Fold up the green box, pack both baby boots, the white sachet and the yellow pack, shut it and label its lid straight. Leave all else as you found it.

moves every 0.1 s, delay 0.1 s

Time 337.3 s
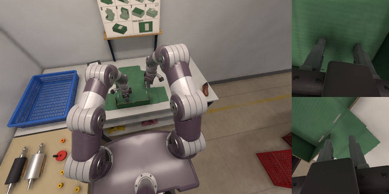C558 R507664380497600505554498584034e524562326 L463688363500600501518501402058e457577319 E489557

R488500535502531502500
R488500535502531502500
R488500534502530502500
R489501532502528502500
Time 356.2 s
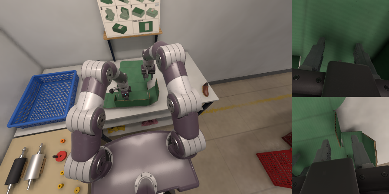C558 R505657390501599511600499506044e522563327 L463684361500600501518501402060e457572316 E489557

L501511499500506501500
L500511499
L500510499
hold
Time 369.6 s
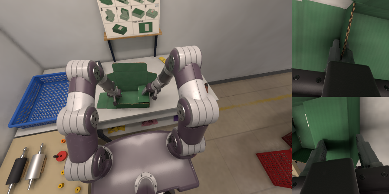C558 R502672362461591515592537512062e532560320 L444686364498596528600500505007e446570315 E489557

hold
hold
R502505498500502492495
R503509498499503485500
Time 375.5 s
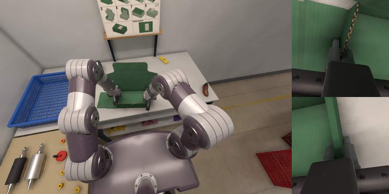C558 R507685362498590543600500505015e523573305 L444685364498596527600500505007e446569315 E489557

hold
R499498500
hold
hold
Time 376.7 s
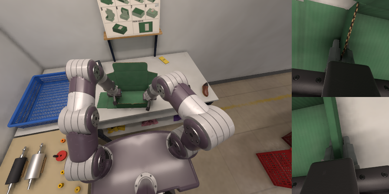C558 R507686362498590544600500505014e523574305 L444685365498596528600500505007e446569316 E489557

hold
hold
R500503500 L499500500499500500521
R500499500501500500490
R499498500
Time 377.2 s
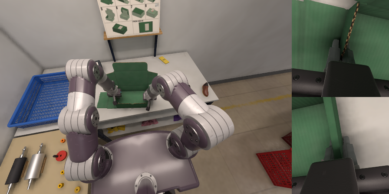C558 R507686362498590543600500505014e523574305 L444685364499596527600500505024e446569315 E489557

L500499499
hold
L500496499
L500486499
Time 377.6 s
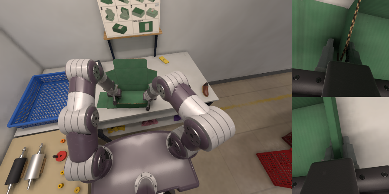C558 R507685362498590544600500505013e523574304 L444686364498596527600500505028e446569315 E489557

L500473499
L500459499
L497451499498500499500
L485461499492501492500
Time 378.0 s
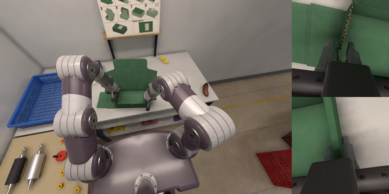C558 R507686362498590544600500505013e523574304 L444673364498596527600500505028e446561310 E489557

R502499500 L472478499488503484500
R508499501 L462495500490505480500
R516499501 L455506500495504480472
R523499499 L453515499500503483500
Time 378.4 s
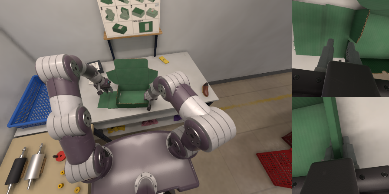C558 R509685362498590544600500505013e525574304 L431665364520597513598480502023e435559307 E489557

R526499499 L455518498504502486500
R524499500 L464517498505501490500
R518499500 L475512498504500494500
R511499500 L487506499502500497500
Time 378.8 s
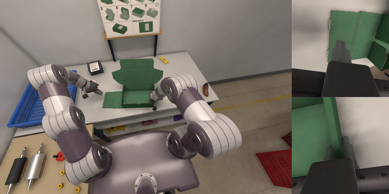C558 R519685362498590544600500505013e531574302 L414672363538591516592462498000e417571309 E489557

hold
hold
hold
hold
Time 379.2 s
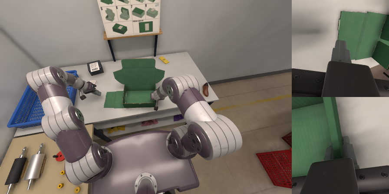C558 R521685362498590544600500505013e532574302 L411673363540590517592460497000e413574309 E489557

hold
L502499500
R501499499
hold
hold
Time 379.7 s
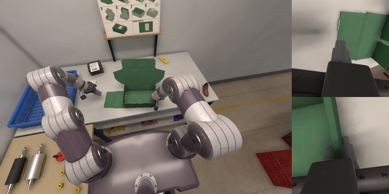C558 R521685362498590544600500505013e532574301 L412673363540590517592460498000e414574309 E489557

R501499500
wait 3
R501499499500500503500 L500509500501500499500
R501499498500500506500 L499519501
R501499497499500508500 L499524500501500499500
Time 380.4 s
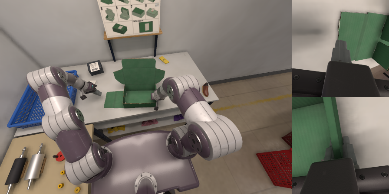C558 R521686362497590544600501505013e532574301 L412675363540590517591460497000e413575309 E489557

R501498499500500509500e508501498 L501523499
R502498501501500509500 L503518499
R502497503502500508500 L504512500
R502497501501500505500e504497505 L509506500
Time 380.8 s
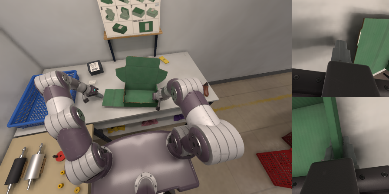C558 R521685362486589543599513505013e536575300 L412684364541589518591459497000e412582312 E489557

L514502500
L514499500
L512497499
R500498499501500498500 L512489499
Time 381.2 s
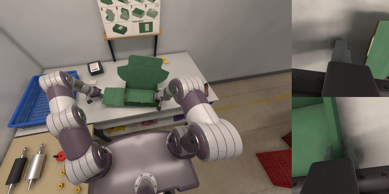C558 R522686362483588544598517505013e537575301 L416687364541589518591459497000e414583313 E489557

R499499499501500496500 L514481499
R499499499500500495500 L516478499
R499498500500500497500 L518480499
R499499499 L513488499
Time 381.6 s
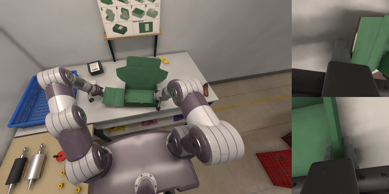C558 R521686363488589544599511505013e536576299 L422681364541589519591459497000e417577312 E489557

L506495499
Re500500500 L502499499
Re500500501
Re500500501
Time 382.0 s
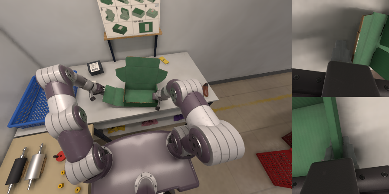C558 R521686363489589544599510504013e535576299 L425678364541589518591459497000e420574311 E489557

R499499499500499500500e500500501 L501499499
R497499499501499498500e498502498 L509495499
R498499499501499495500e496503497 L518490499
R501499499501500494500e496502498 L526482499
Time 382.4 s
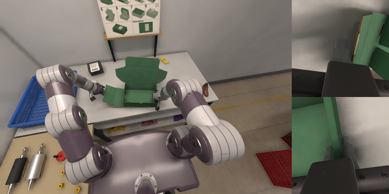C558 R521686362490589544600509505013e535576299 L426677364541589518591459497000e420573311 E489557

R501499499500500496500e497501500 L530476499
Re499501500 L532474499500501499500
Re499500501 L533474499501501497500
Re500500501 L533475500502501496500
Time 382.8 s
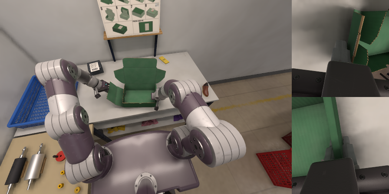C558 R521685362496590544600503504013e533576298 L438668364541589518591459497000e428565309 E489557

Re500500500 L531477500501501496540
Re499501500 L526483500501501497540
R501499499500500498500e499500501 L520491501500500499540
Re499500500 L514501501500500500537
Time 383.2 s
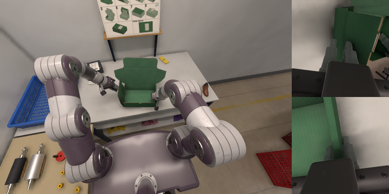C558 R520685363495589544600503504013e533576298 L450659365545587520589455495033e435559306 E489557

Re499500500 L509509502
Re499500501 L510515501500500501500
Re499500500 L513519500499499505500
Re501501499 L515521498499498510500
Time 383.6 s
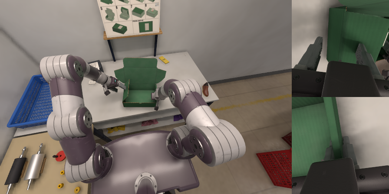C558 R521685362497590544600502504013e533576299 L455662366544587519589456495070e438560308 E489557

Re501501498 L514520497499497514493
Re501500499 L511519497499496518500
Re501500500 L506519497498496520480
Re501500500 L500518497498497520500
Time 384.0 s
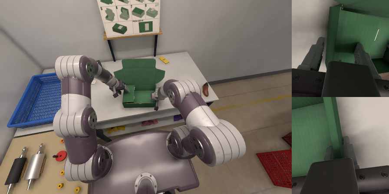C558 R521685362497590544600501504013e533576299 L461670365527594519596473500062e446562310 E489557

Re502500499 L495518498499497518488
Re502501498 L495519499502497514500
Re501500499 L496519500505498510495
Re490475541 L496516499508499506500e506508502
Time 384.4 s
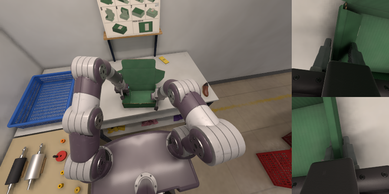C558 R521685362497590544600501504013e533576299 L460678365503598519600496505037e454565313 E489557

L497510500510500503500e503506499
L497506500511500501500
L496508499510500501500
L494508498509500502500
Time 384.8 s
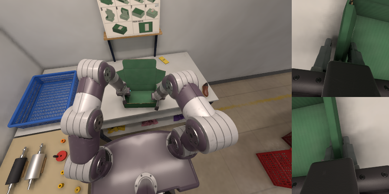C558 R522686362499590543600499504013e531572306 L461682366499595532600500505035e456568312 E489557

L494507498509500502500
L494505497507500502500
L492503497503500502466
L491502498
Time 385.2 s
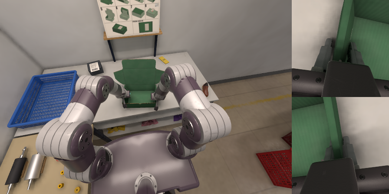C558 R521686362497590543600501504013e529570311 L460684365499590544600499505035e455576300 E489557

L491501499
L493501499
L496500499
hold
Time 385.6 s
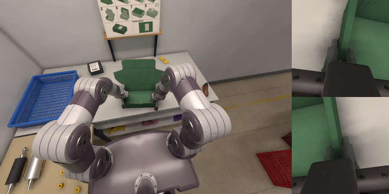C558 R521686362497590543600501505013e529570310 L459684365499590544600499504013e455576299 E489557

hold
L497500500500499501507
L497501501
L497504501
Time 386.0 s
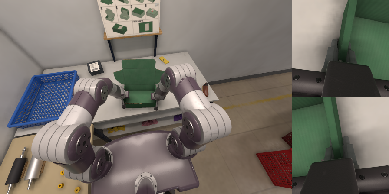C558 R521686362498590543600501504013e529570310 L459684365498590544600500504014e455576299 E489557

L497508500
L497511500
L496512499
L496511499
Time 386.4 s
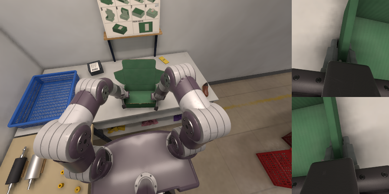C558 R521686363498590543600501504013e529570311 L459686366499590544600500504014e455577301 E489557

L496510500500499501500
L496510500
hold
hold
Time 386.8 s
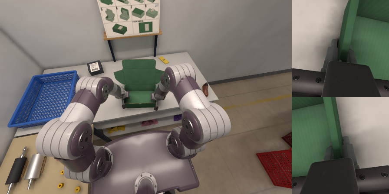C558 R521686363498590543600501504013e529570311 L459686366499590543600500504014e455577302 E489557

R499498500 L498505501
R500498499500500502500 L500501501501500501500
L500500502
R500498499500500502515 L500499502501500500514
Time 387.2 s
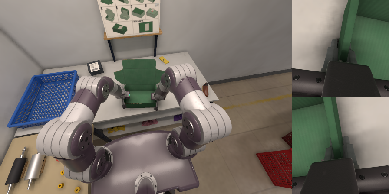C558 R521686362498590543600501504013e530570310 L459686365498591542600500504014e455576302 E489557

hold
hold
hold
hold
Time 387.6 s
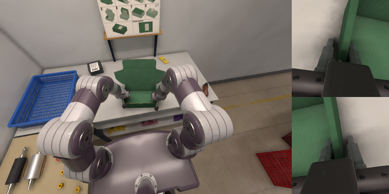C558 R521685362496590543600502504028e530570309 L459686365499591542600500504028e455576302 E489557

hold
hold
hold
R500495499e501497498 L499496500e500499498
R500488499e501490497 L499489500e500491498
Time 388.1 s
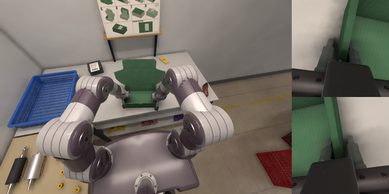C558 R521686362496590543600503504028e530570309 L459686366499590543600500504028e455576302 E489557

R500479499e501482498 L499480500e500482499
R500474499e500475500 L499473500e500475500
R500475499e500476501 L499474499e500476500
R500477499e500478501 L499477499e500478500
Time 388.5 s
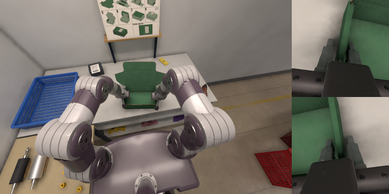C558 R521684362496590543600503504028e531569307 L459684366498590543600500504028e455575301 E489557

R500479499e500479501 L499479499e500480501
R499478499e500479501 L500478500e500479501
R499478499e500480501 L500478499e500479501
R500481499e500482501 L500482499e501482501
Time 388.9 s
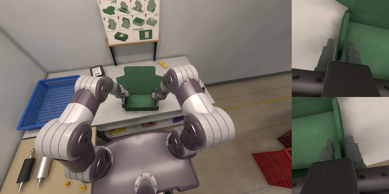C558 R521684362496590543600503504028e531569308 L459684366498590543600500504028e455575301 E489557

R500488499e499488502 L500488499e501489501
hold
R500499500
hold
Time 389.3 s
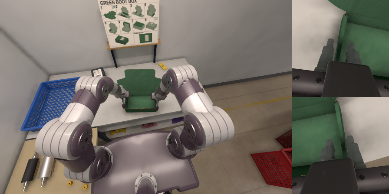C558 R521685362496590543600502504028e530569308 L459685366498590543600500504028e455576301 E489557

hold
hold
R500499499499501498500 L500497499497500500500
R500498499498502495500 L500495499493500500500
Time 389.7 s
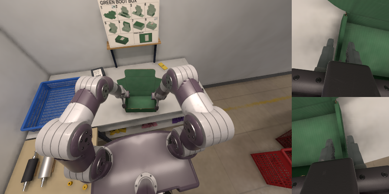C558 R521684362496590543600502504028e531569308 L459685366498590543600500504028e455576301 E489557

R500498499497502494500 L500495499490500500500
R500499500498502495500 L499496500491500500500
R500499499499501496500 L500497497492500500500
R500498497499501497500 L500498494492500500500
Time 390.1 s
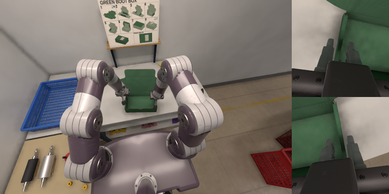C558 R521684362504592540600495501028e526566314 L459683365498595531600501504028e456568312 E489557

R500498497499501497500 L501497495492500499500
R500498499499501497500 L502497497492500499500
R500499500499501497500 L502498498492500499500
R501499499497501497500 L500497496491500499500
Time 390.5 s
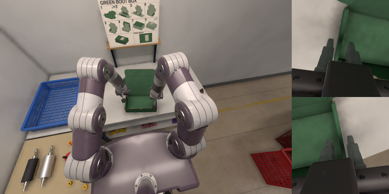C558 R521683362509592539600491500028e523565318 L459682364499598519600501504028e456567315 E489557

R502498501493501498500 L493495487487498499500
R501496503490500500500 L487492478485496499500
R501497503489500500500 L481493471490493499500
R502497502491500500500 L478496468496492500500
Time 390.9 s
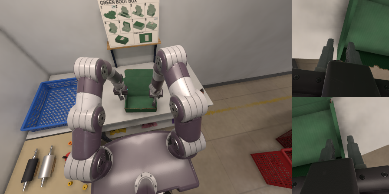C558 R522682363511595528599489500028e522562323 L456680358500600502600500508028e453567315 E489557

R501498501491500501500 L476497464499491500500
R501498500491500503500 L472496459500490501500
R501498499490500505540 L469495454500489501500
R509498499488500507540 L467495452500488500500
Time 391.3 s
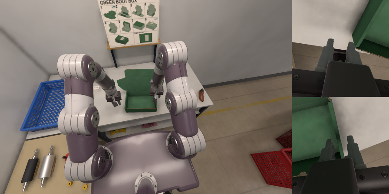C558 R522682364509598515600491501033e524561328 L445679342500600501598500522028e447561310 E489557

R518499499487502508523 L466496450499488500500
R536501498491505507500 L466496450499488501500
R554502498497508503500 L466496450500488501500
R564503498500510501500 L467495451500488500500
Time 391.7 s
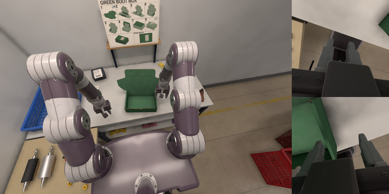C558 R534682363500600500600500497072e534562331 L431678322500600501592500538028e437554302 E489557

R565503497500511500500 L469495454499488500500
R565503497500511499500e524503501 L474497462499490501500e479496478
R565503498500510499500e541507497 L482498473499494501500e486498482
R565503498500510499500 L490499485e492499490
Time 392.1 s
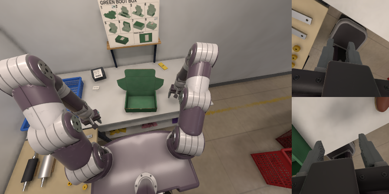C558 R561684363499600500598501481072e552564332 L419676305500600501585500552028e426550293 E489557

R561503498500510499500 L496498495500499500500e497500497
R548503498500508499500 L499499499e499500500
R533501498500505499500 Le500500500
R517500499
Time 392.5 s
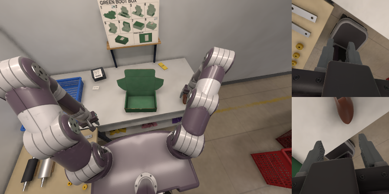C558 R583686363498600500595502469072e568568330 L417676303500600501584500554028e423550290 E489557

R505499499
hold
hold
hold
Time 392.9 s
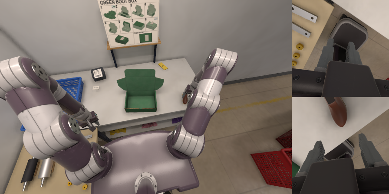C558 R586685363499600500595501468072e571569330 L417676303500600501585500553028e424550290 E489557

hold
L499500499
hold
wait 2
R503504509501498500500
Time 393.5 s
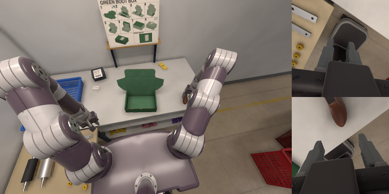C558 R586685363499600500595500468072e571569330 L417676303500600501585500553028e423550290 E489557

R506511519501495500500
R509518529500492500500
R510523533500490499500
R507530525500492499500
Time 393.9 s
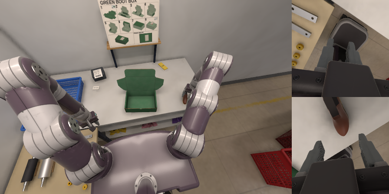C558 R589690370499600500597501474072e572576334 L417676303500600501585500553028e423550290 E489557

R504534513501496500500 L499500498
R501533504
R500528500
R499521499
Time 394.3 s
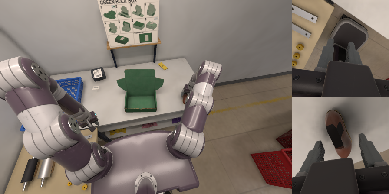C558 R591704377499600499598501481072e573591339 L416676302500600501585500553028e423550290 E489557

R499513500
R499506499
hold
R500500499
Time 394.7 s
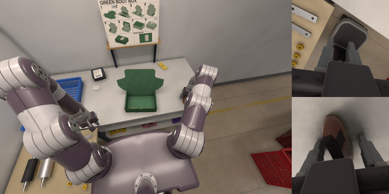C558 R591710378500600500598500481072e574596340 L417676302500600501585500553028e423550290 E489557

hold
R500500499500500500460 L500499499
R500500499500500500460
R499500499500500500460
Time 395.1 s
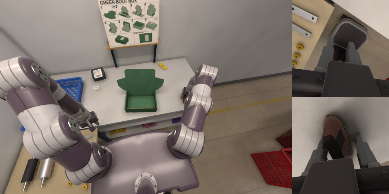C558 R591710378500600500598500481044e574596340 L417676302500600501585500553028e423550290 E489557

R499500499500500500490
R499500499500500500490
R499500499500500501490
hold
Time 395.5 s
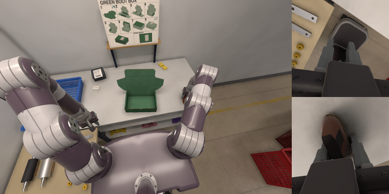C558 R591710378501600500598499481042e573596340 L417676302500600501585500553028e423550290 E489557

hold
hold
hold
R499487499
R499473499
